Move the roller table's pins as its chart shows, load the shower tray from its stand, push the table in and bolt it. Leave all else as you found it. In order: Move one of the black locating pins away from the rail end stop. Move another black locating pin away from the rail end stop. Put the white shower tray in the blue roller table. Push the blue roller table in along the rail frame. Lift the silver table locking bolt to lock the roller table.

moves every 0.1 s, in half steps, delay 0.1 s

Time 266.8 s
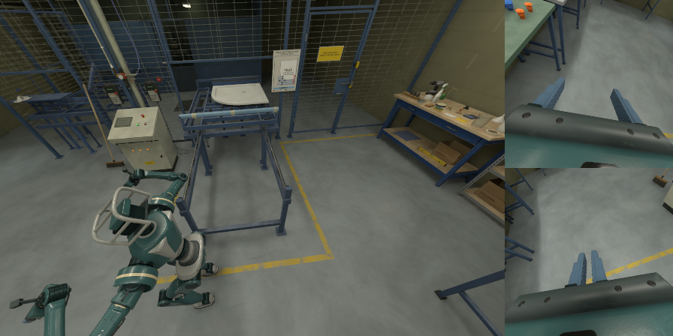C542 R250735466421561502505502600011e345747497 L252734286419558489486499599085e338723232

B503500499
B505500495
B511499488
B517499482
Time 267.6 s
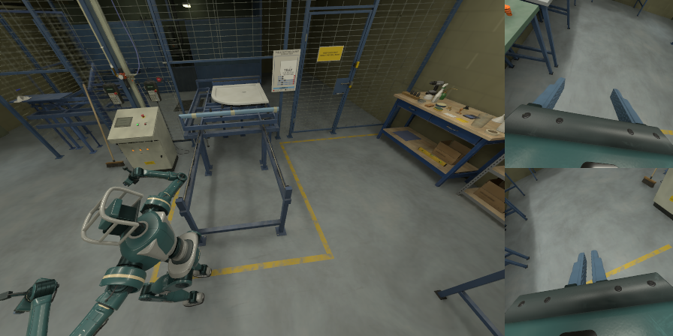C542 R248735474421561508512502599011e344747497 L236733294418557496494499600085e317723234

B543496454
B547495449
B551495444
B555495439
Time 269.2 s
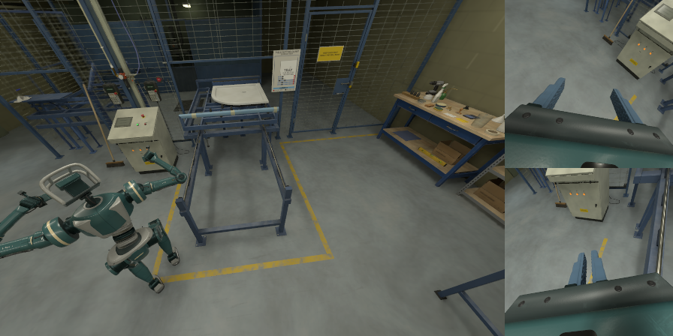C542 R261735553452561563580502560011e345747499 L123734438441558556568499573085e135723337

B569492424
B567492426
B565493429
B563493432
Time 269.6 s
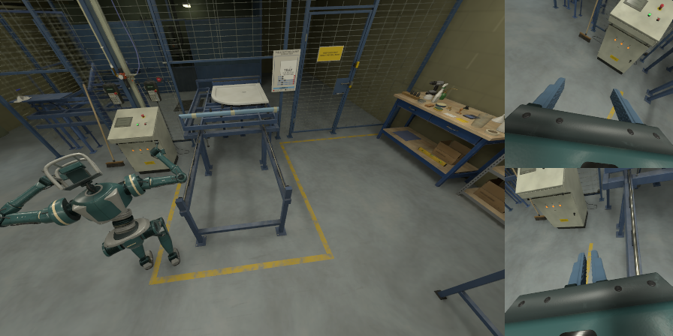C542 R277735571467561572592502539011e345747499 L115734491455558568583499555085e104723391

B560494435
B556494438
B552495442
B548495447
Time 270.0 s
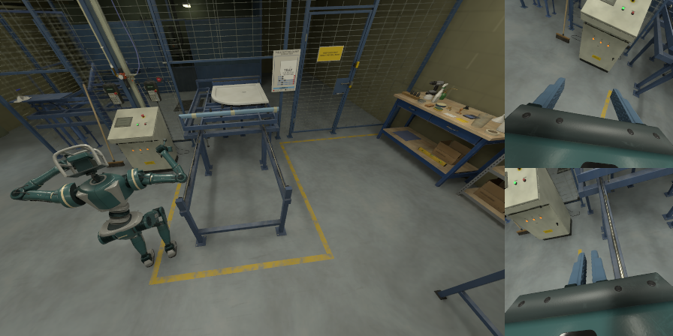C542 R295735585484561577598502518011e346747500 L120734543471558577593499536085e088723441

B544496452
B540497458
B534497463
B529498468
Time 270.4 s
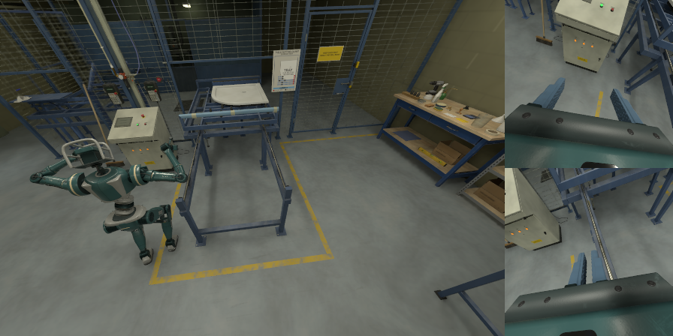C542 R308735592495561579600503504011e346747500 L128734574482558580598499522085e082723480

B524498474
B518499480
B512499486
B507500493
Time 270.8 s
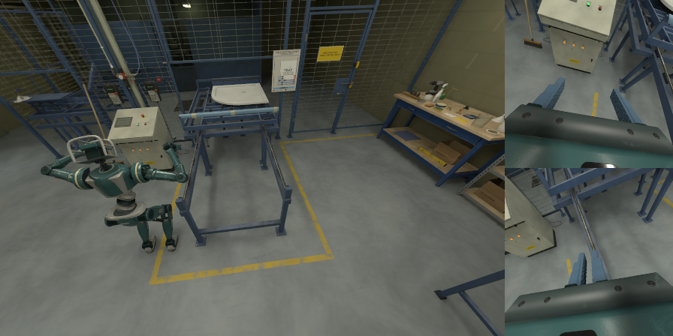C542 R315735594501561579600503497011e347747500 L135734590488558581599499515085e082723502

hold
hold
hold
R500500500
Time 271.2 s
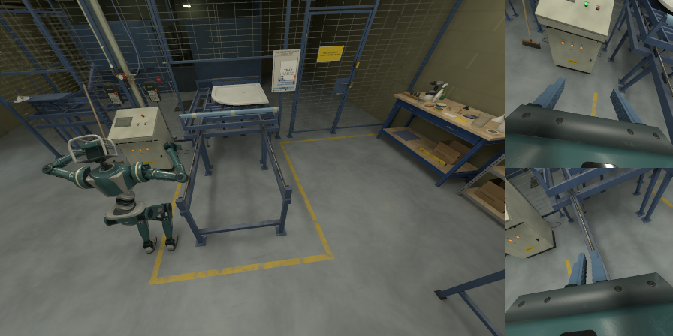C542 R315735594502561579600502496011e346747500 L135734592489558581599499514085e082723506

hold
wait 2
B501500500
B504499500
B510498499
